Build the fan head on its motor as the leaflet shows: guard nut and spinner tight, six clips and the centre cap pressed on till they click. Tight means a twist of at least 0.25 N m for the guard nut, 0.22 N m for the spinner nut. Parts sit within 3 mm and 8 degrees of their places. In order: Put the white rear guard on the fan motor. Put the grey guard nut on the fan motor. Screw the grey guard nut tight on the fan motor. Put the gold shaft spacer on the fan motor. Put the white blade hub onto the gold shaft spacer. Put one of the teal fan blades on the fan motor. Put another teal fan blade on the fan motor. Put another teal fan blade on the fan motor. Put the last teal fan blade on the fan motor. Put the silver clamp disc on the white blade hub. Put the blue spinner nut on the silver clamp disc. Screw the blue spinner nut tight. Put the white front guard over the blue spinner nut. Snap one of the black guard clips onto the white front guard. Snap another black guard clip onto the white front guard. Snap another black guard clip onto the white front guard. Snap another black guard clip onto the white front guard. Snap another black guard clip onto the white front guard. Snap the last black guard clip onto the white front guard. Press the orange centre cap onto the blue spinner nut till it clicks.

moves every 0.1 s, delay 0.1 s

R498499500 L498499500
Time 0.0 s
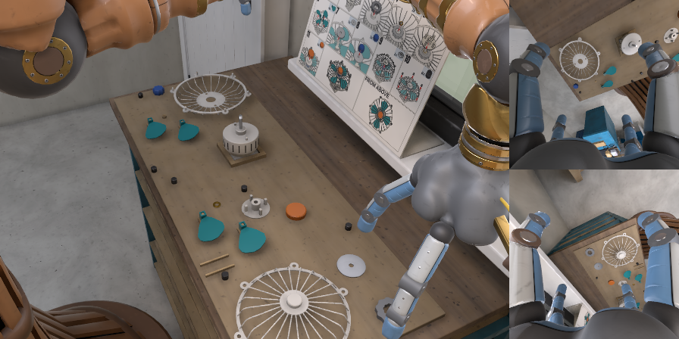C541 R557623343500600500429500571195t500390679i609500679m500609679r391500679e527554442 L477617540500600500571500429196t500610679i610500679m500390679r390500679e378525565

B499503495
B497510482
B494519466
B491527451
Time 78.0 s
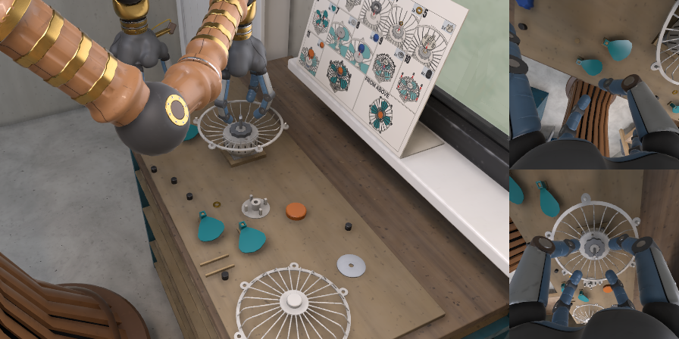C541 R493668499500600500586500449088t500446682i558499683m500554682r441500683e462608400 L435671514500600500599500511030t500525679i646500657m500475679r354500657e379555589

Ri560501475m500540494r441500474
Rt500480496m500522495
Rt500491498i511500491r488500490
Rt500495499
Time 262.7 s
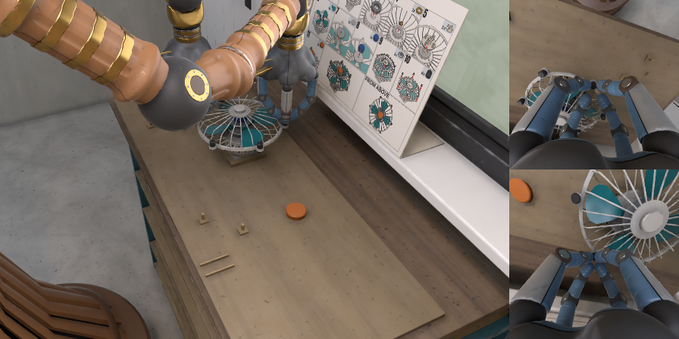C541 R520672497500600500508500600013t500484677i516500677m500516678r485500677e470600405 L466670502500600500400500508024t500522679i521500679m500479679r478500679e414545574

Rt500498501r497500502
Rt500498501i502500501r498500501
Rt500504501i496500501m500496501r504500501 L500501499t500494500i495500500m500506500r505500500
R499500498m500496500r505500500 L500503499
Rt500505500i494500500m500495500r505500500 L500504498t500494500i495500500r506500500
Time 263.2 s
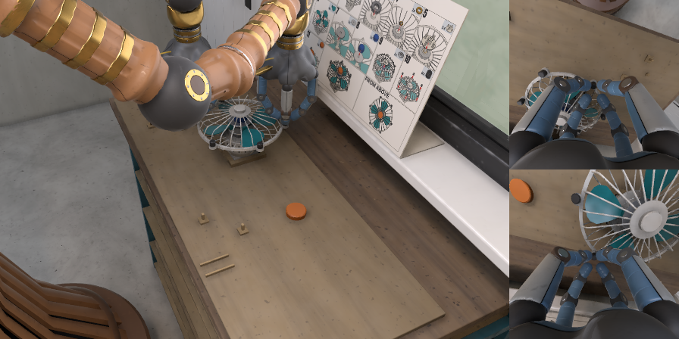C541 R520672497500600500508500600018t500481679i519500679m500519679r482500679e470600405 L466671502500600500400500508022t500521679i521500679m500479679r479500679e414545574

R499501499t500506499i493500499m500494499r506500499 L500504498t500494499i494500499m500506499r506500499
R498502499t500506500i494500500m500495500r506500500 L499504499t500494500i494500500m500506500r506500500
R498502499i494500500m500495500 L499504499t500494500m500506500r506500500
R499503499t500506499i493500499m500494499r506500499 L499504499t500495500i495500500m500506500r505500500
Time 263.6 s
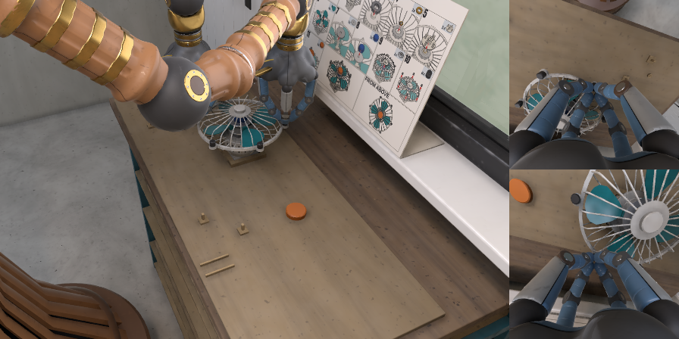C541 R520673497500600500508500600005t500488679i513500680m500513679r487500680e469600405 L466673502500600500400500508007t500512679i514500679m500486679r486500679e414547573

R500503499t500505499i495500498 L499504498t500494499i493500499m500507499r507500499
R500503498t500506496i490500494m500492495r509500495 Lt500497498i494500498m500503498r505500498
Rt500507495i489500493m500490494r511500494 L500503499t500493496i491500495m500510494r510500494
L500504499i490500493m500511493r511500493
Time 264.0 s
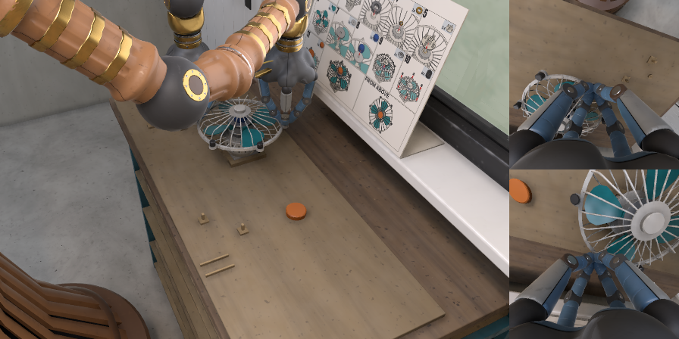C541 R520673497500600500508500600002t500490680i511500681m500512680r489501681e469600405 L466674501500600500400500508003t500510681i512500681m500488681r488500681e414547573

Rt500506497i490500495 Lt500493496
Li491500495
R499502499 Lm501510495r510501495
R499504499 L500503499
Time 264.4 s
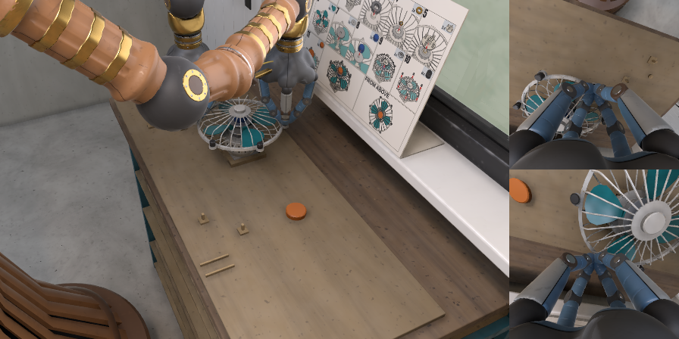C541 R520674497500600500508500600002t500490680i511500680m500511679r490501680e469600405 L466674501500600500400500508001t500510679i512500679m499489680r489499680e414547572

hold
hold
R499495498t500504497i494500496m500495497r506499496 L500495498t500496498i495500497m500505497r505500497
R500487494t500501499i499500499m500499499r501500499 L498486498t500499500i500499500m500499500r500500499
R501490483t500496499i504500499m500504499r496500499 L489481497t500503500i503500500m500497500r497500500
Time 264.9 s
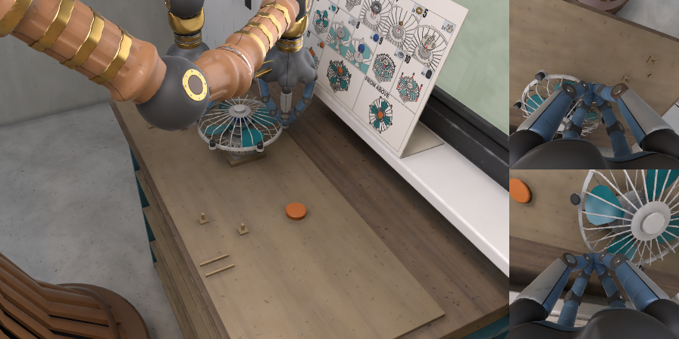C541 R520673497500600500508500600002t500490680i511500680m500512680r489501680e469600405 L466673501500600500400500508001t500510679i512500680m499490680r489499680e415547573

R501498468t500489500i509500499m500509499r491500499 L477480496t500510500i507500499m500492499r493501499e489490511
R502508452t500488501i509500499m500509499r490499499e491515466 L463479494t500510499i509501499m500490499r491501499e484492514
R503516441t500493500m500507500e486518460 L454478493t500509499m500492499e482491515
R503522436 L452482492e482492514
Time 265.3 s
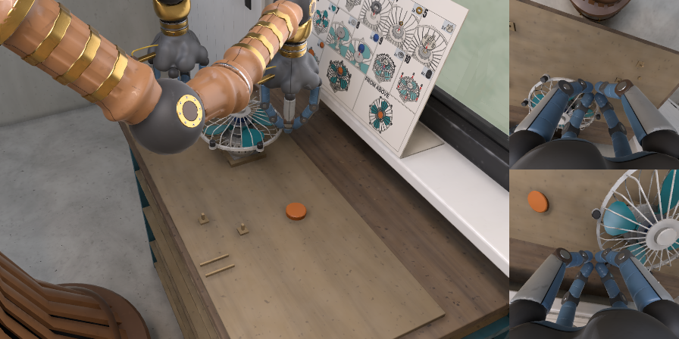C541 R521672484500600500508500600018t500480679i517500679m500518678r483500679e466606394 L457665500501600500400501508015t500518679i517499679m499483679r483500679e410542577

R503524436 L455487492i502500500r498500500e484496511
R504526439499501500500 L464493494e488500507
R504526446 L475497496
R503524460 L487500498
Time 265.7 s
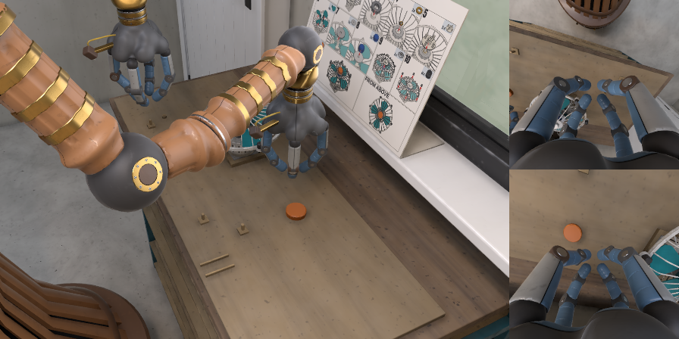C541 R523682457500600501509499600023t500479679i521500679m500522679r478500679e454615377 L438658498501600500400501508024t500522679i522500679m499479679r478500679e402540583

R502519475
R501511488
R500503496
hold
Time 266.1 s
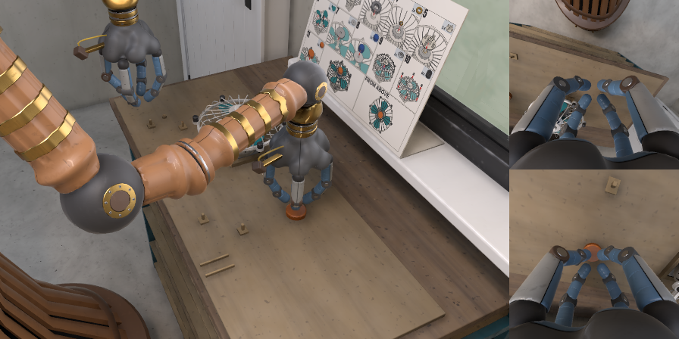C541 R524691444500600501509499600023t500479679i521500679m500522679r478500679e448619372 L434659497500600500400500508024t500522679i522500679m499478679r478500679e401540583

L499499499
Rt500497500i503500500m500502500r498500500
R500503498t500492500i508500500m500508500r493500500
R501507498t500487500i514500500m500513500r487500500
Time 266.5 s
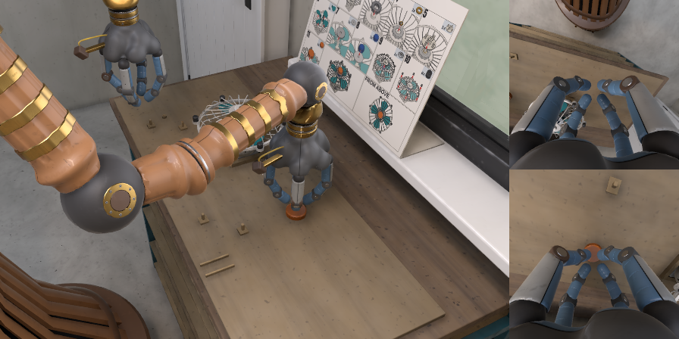C541 R524691444500600500509500600024t500478679i522500679m500522679r478500679e448619372 L435658497500600500400500508024t500522679i522500679m499478679r478500679e401540583

R500511499t500486500i515500500m500515500r486500500
R499512499500500500500
R499513499
R499511500
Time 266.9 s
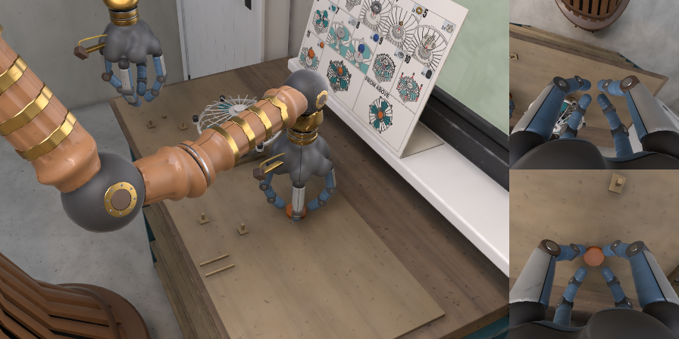C541 R524695444500600500509500600053t500463679i536500679m500536678r464500679e448619373 L435659497500600500400500508024t500522679i522500679m499478679r478500679e401540583

R499506499
R499501499
hold
Ri500499500
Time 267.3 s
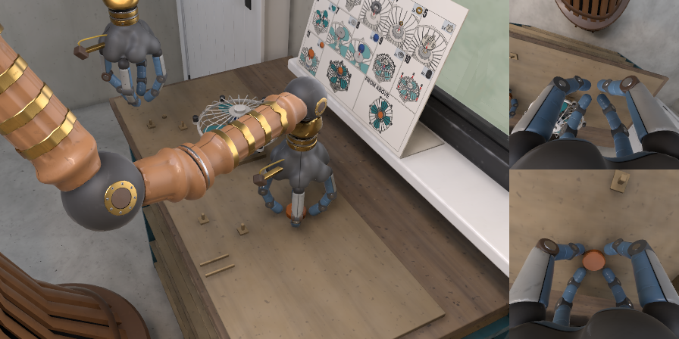C541 R524698444500600500509500600057t500462679i538501679m500538679r462500679e448619373 L435659497500600500400500508024t500522679i522500679m499478679r478500679e401540583

Rt500503500i497499500m500498500r503500500
R500500500t500509500i491499500m500492500r508500500
Rt500512500i488500500m500489500r512500500
R501501499t500512500i487500499m500488500r512500500
Rt500503500i487500499m500492500r506500500
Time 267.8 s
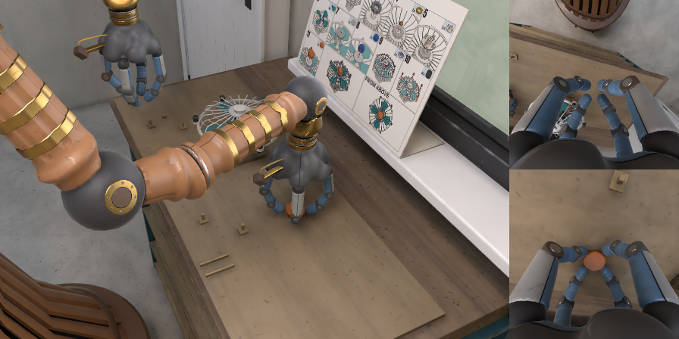C541 R524698444500600500509500600042t500471679i533500680m500532679r469500680e448618373 L434658497500600500400500508024t500522679i522500679m499478679r478500679e401540583

Rt500503497i496500497m499495497r504500497
Rt500504497i494500496m499494496r506500496
Rt500505497
Rr506500497
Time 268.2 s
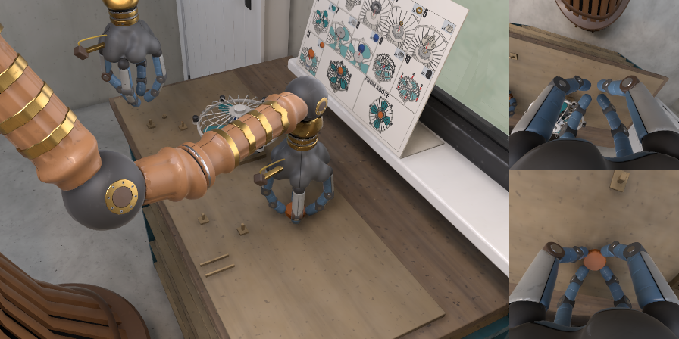C541 R524698444500600500509500600041t500471679i532500679m501531679r471500679e448618373 L435659497500600500400500508024t500522679i522500679m499478679r478500679e401540583

Rr505500498
R499499499
R500494498
R500487498
R500481499
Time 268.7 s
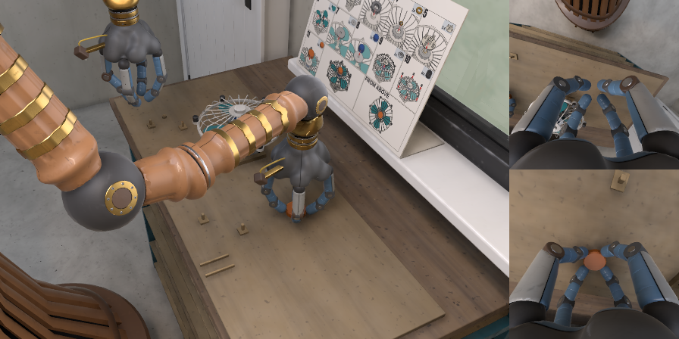C541 R525697444500600500509500600041t500471679i531500679m500531679r470500679e448619373 L435659497500600500400500508024t500522679i522500679m499478679r478500679e401540583

R499481500
R499487500
hold
hold
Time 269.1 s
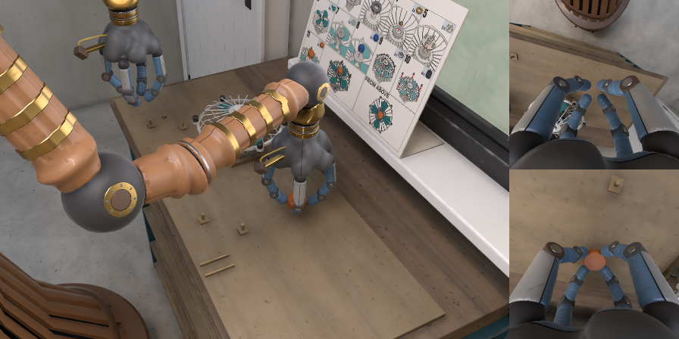C541 R525690444500600500509500600041t500471679i531500679m500531679r470500679e448618372 L435658497500600500400500508024t500522679i522500679m499478679r478500679e401540583

Ri495500498m498494497
R498498500
R495489506
R491479513
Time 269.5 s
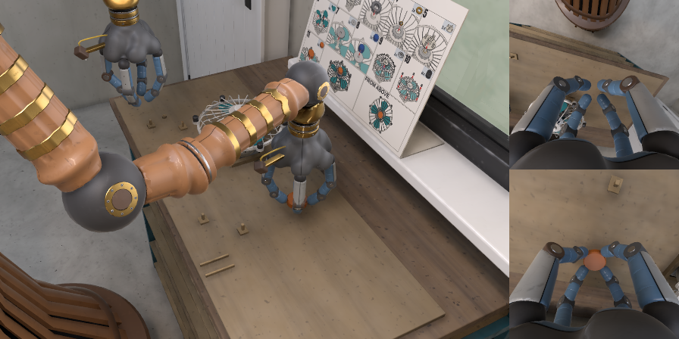C541 R524690444500600500509500600041t500471679i531500679m499531679r470499679e448618372 L435659497500600500400500508024t500522679i522500679m499478679r478500679e401540583

R484469524500499500500e510495506
R478463533e513494510
R474462540500499500500e514493517
R472464545500499500500e515491522
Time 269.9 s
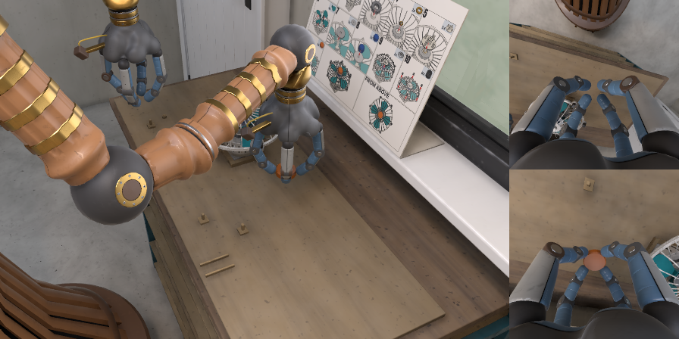C541 R517676456501600500508500600041t500471679i531500679m499531678r470499679e450617375 L435659497500600500400500508024t500522679i522500679m499478679r478500679e401540583

R471467548500498500500i496499499m500494498r506501497e517489525
R471471548501498500500e516489528
R471476549e515488531
R470481550501499500500
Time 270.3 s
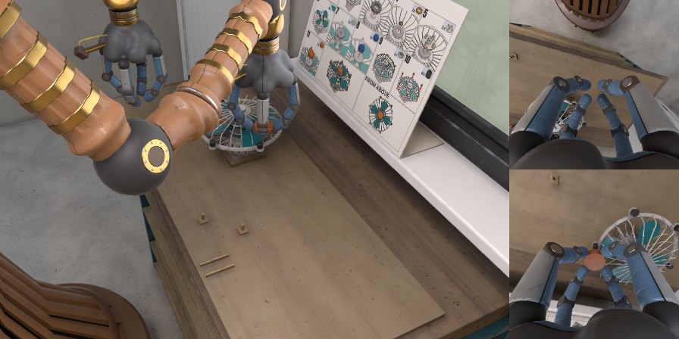C541 R505662478501600500506500600041t500471679i531500679m500532679r470500679e456614385 L435659497500600500400500508024t500522679i522500679m499478679r478500679e401540583

R472490545
R476500536501499500500
R485510522
R494515510501499500500
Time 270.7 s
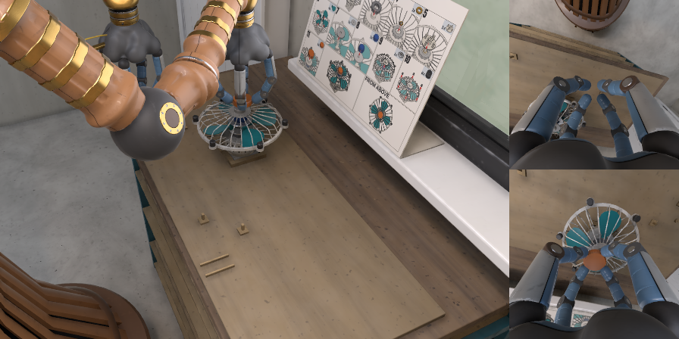C541 R494660497502600500505500600041t500471679i531499679m500532679r470500679e460609399 L435659497500600500400500508024t500522679i522500679m499478679r478500679e401540583

R499511502
hold
hold
R499499498
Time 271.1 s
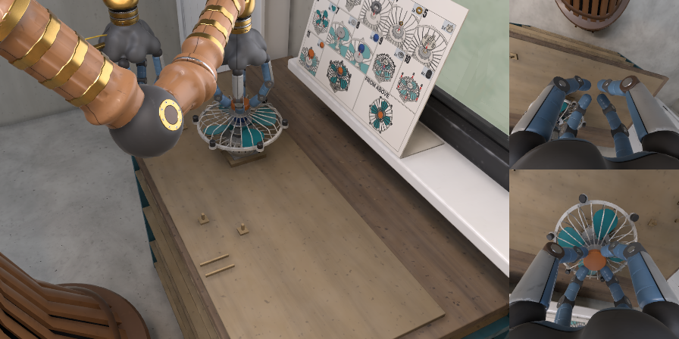C541 R494664499501600500504500600041t500471679i531499679m500532679r470500679e459609401 L435659497500600500400500508024t500522679i522500679m499478679r478500679e402540583

Ri496501498m498493497
R499500498
R499501498
R498502498
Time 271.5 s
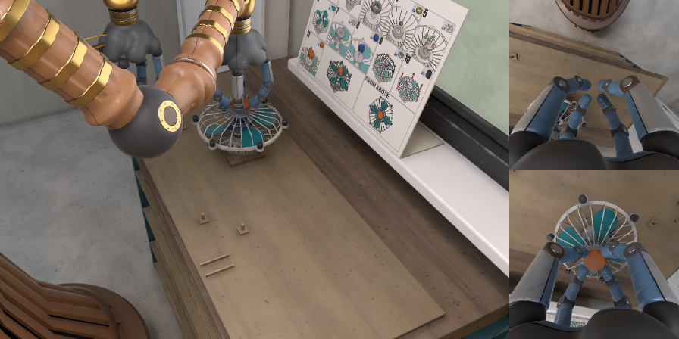C541 R493664499502600501504499600041t500471679i531500679m499531679r470500679e459610400 L434659497500600500400500508024t500522679i522500679m499478679r478500679e401540583

R498504499
R499505499
R499505499
hold
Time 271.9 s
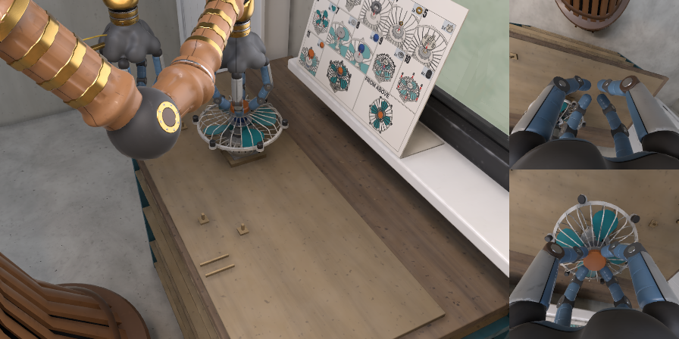C541 R493666499502600501504499600038t500472678i530500679m499530678r472500678e458610400 L435659497500600500400500508024t500522679i522500679m499478679r478500679e401540583

Ri495500498m501496499r503500499
hold
hold
Rt500501499i497500499m500497499r502500499
R500501498t500501500i499500500m500499500r501500500
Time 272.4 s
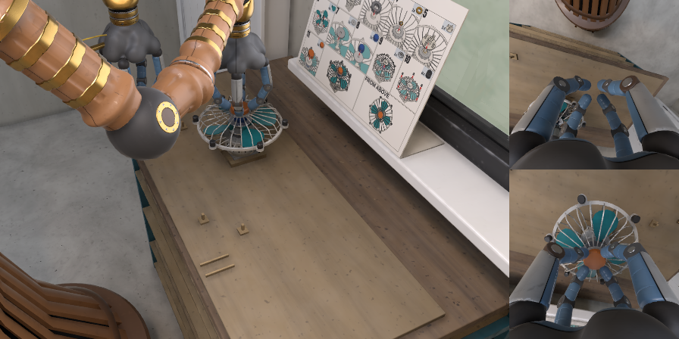C541 R493666499502600501504499600039t500472678i531500679m499531679r472500678e458610400 L434659497500600500400500508024t500522679i522500679m499478679r478500679e401540583

Rt500499500i501500500m500501500r499500500
Rt500498500i502500500r498500500
Rt500497500i502500499m500502499r497500500
R499500498t500497500i503500499m500503499r497500500
R499496498t500493500i506500500m500507500r492500501
R499492498i505500501m500507501
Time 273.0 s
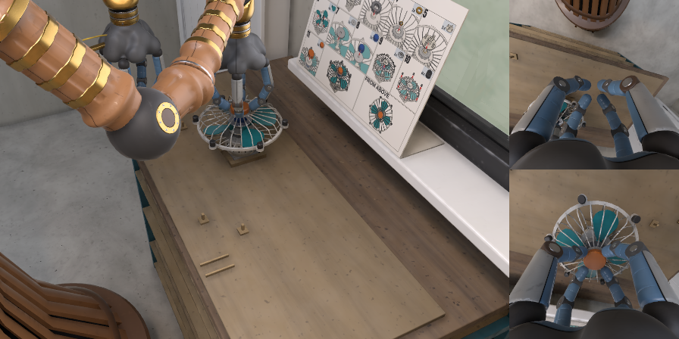C541 R493666498502600501504499600045t500469678i533500678m499533678r469500678e458610400 L435659497500600500400500508024t500522679i522500679m499478679r478500679e401540583

R499490498i503500501m501504501
R499489498t500498501m501500501
R499492499
Rm500499500
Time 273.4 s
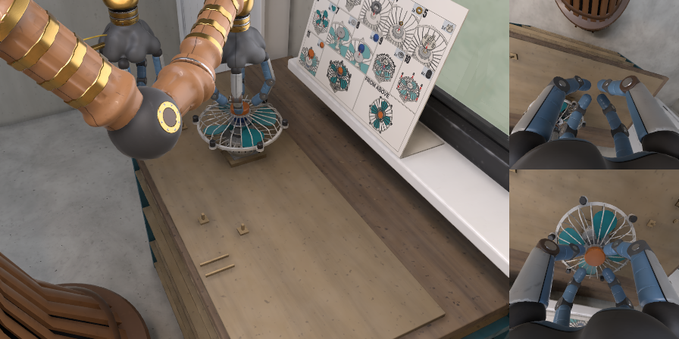C541 R493662498502600501504499600055t500463679i537500679m500538679r463500679e459610400 L435659497500600500400500508024t500522679i522500679m499478679r478500679e401540583

hold
hold
R500500499t500503500i497500500m500497500r502500500
R500500500t500506500i495500500m500495500r504500500
Ri495500500m500495500r504500500
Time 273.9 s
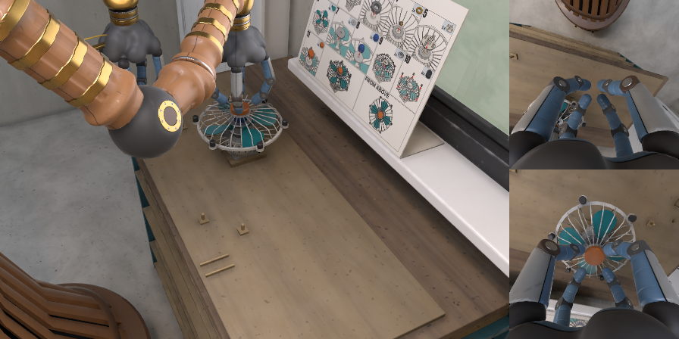C541 R493662499501600501504499600052t500464679i536500679m500536679r464500679e459610400 L435659497500600500400500508024t500522679i522500679m499478679r478500679e401540583

Rt500506500i494500500m500495500r504500500
Rt500506500i494500500m500495500r505500500
Rt500506500i494500500m500495500
Rt500506500i494500500m500495500r505500500
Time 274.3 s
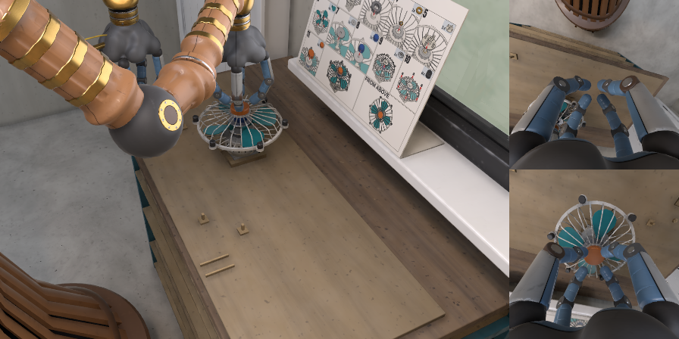C541 R493662499502600501504499600039t500472679i530500679m500530679r469500679e459610401 L435659497500600500400500508024t500522679i522500679m499478679r478500679e401540583

Rt500506500i494500500m500494500r505500500
Rt500506500i494500500m500494500r505500500
Rt500506500i494500500m500494500r505500500
R499501499t500506500i494500500m500494500r505500500
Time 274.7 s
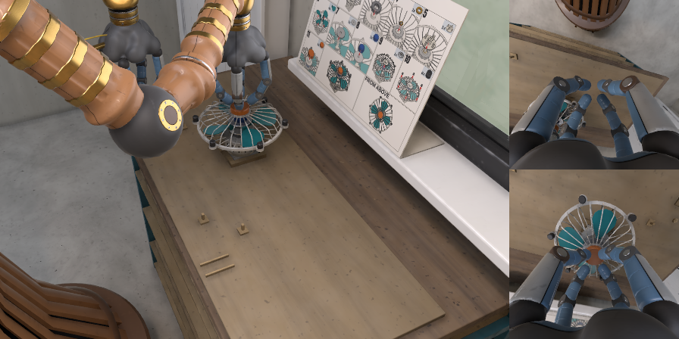C541 R493662499502600501504499600025t500479679i523500679m500524679r474500679e459610401 L435659497500600500400500508024t500522679i522500679m499478679r478500679e401540583

R499503499t500506499i494500499m500494499r505500500
R499505499t500506499i493500499m500494499r505500500
R500505499t500506500i494500500m500494500r505500500
R500505498i495500500m500495500r505500500
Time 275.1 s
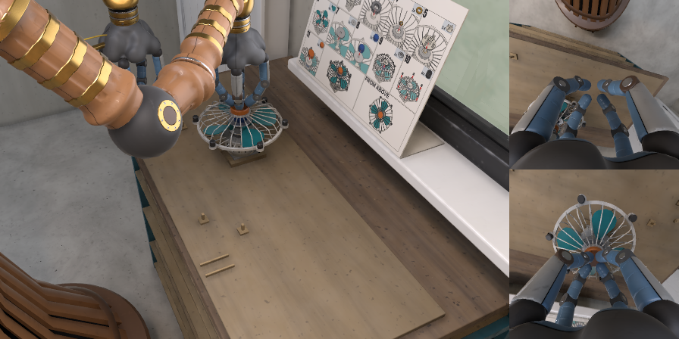C541 R493663499501600501504499600011t500487679i516500679m500517679r480500679e459610401 L434659497500600500400500508024t500522679i522500679m499478679r478500679e401540583

R500507498t500505500i495500500m500495500r506500500
R500508498t500505500i494499500m500494500r506500500
Rm500494500r506500500
Ri494499499m500494499r506500499
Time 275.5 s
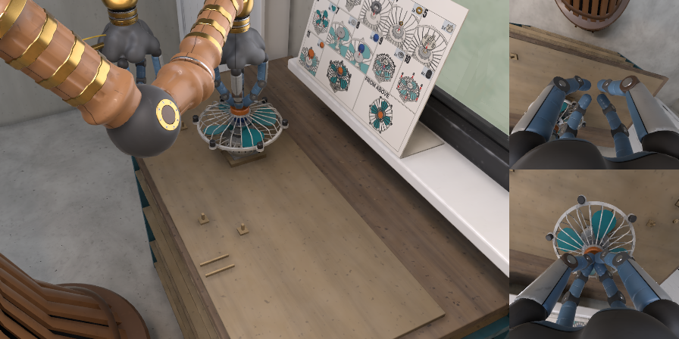C541 R493663499501600501504499600002t500491680i512501680m500513680r485500680e459609401 L434658497500600500400500508024t500522679i522500679m499478679r478500679e401540583

Ri494499499m500493499r507500499
Rr508500498
R500511498t500508496i490500495m500490495r510500495
R500513498t500511494i485500492m500486492r514500492
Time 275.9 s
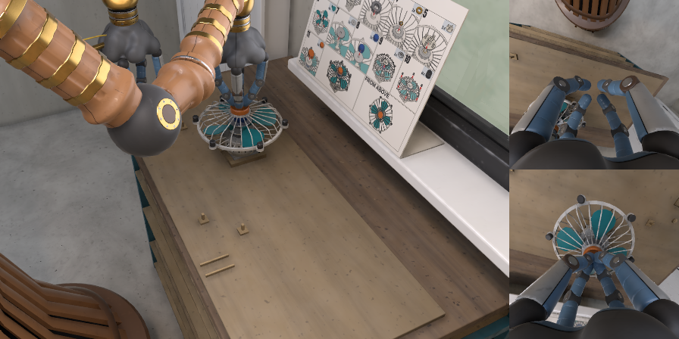C541 R493663499501600501504499600001t500490681i512500681m500510681r487499681e459609401 L434659497500600500400500508024t500522679i522500679m499478679r478500679e401540583

Rt500514492i481500489m500483489r518501489
Rt500515491i479500487m500480487r520500487
Rt500516490i478500486m501479486r521500486
Rr521500487
R502512498i478500487
R502514498
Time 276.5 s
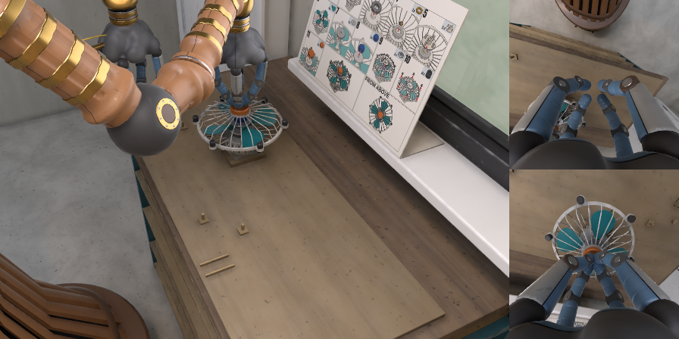C541 R492663499501600501504499600000t500492680i511500680m500509680r488500680e459609401 L434659497500600500400500508024t500522679i522500679m499478679r478500679e401540583

R502516498
R502517498
hold
hold
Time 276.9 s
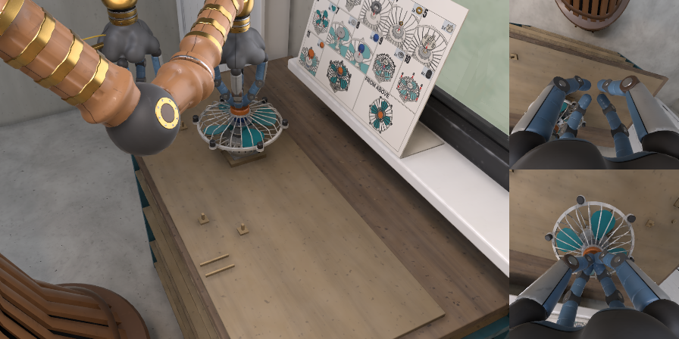C541 R492663499501600501504499600000t500492680i511500680m500509680r488500680e459609401 L434658497500600500400500508024t500522679i522500679m499478679r478500679e401540583

R502506498t500511493i482500489m500484489r517500489e501500497
R502497498t500492500i500500496m500502496r500500496
R502494498t500477499i520500499m500522499r480500499
R499493498500500500500t500473500i524500501m500528500r476500501
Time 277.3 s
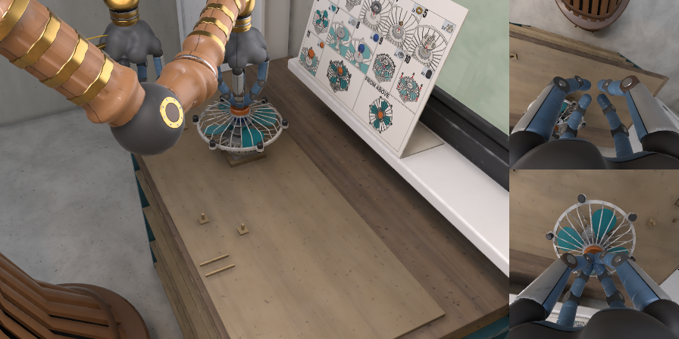C541 R494663499501600500504500600002t500489679i512500679m500510678r487499678e460609401 L435659498500600500400500508024t500522679i522500679m499478679r478500679e402540583

Ri524500501m500526502r476501501
R497498498500500500500t500489500
R499503499
R500506500i503500500
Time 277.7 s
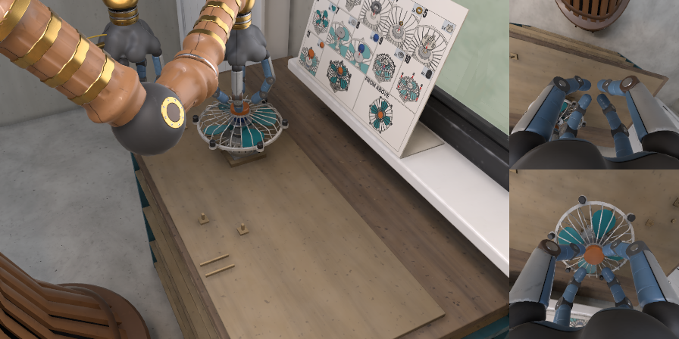C541 R493662499501600500504500600054t500463679i536500679m500537679r463500678e460609401 L434658497500600500400500508024t500522679i522500679m499478679r478500679e401540583

R500507500
R500508499
R500507498
R499506498500500500500
